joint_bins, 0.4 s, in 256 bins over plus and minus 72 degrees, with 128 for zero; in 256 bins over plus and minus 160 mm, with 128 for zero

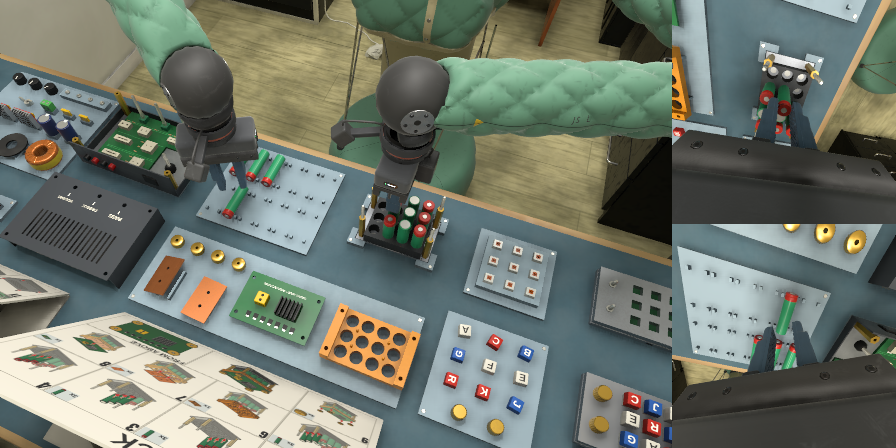R joints 124 32 -126 104 -65 68 29, 769 -120 62, 0 1 -100, 48 -88 -1, 23. L joints 100 44 -91 110 98 -93 157, 723 144 90, 1 0 -100, -100 -1 -1, 17. Torso joints 455. Base. Camera 1134 222 698, -47 -21 -86, -38 93 -1

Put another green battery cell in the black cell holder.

126 128 128 128 127 127 171 53 128 128 128 128 128 128 128 0 127 128 128 128
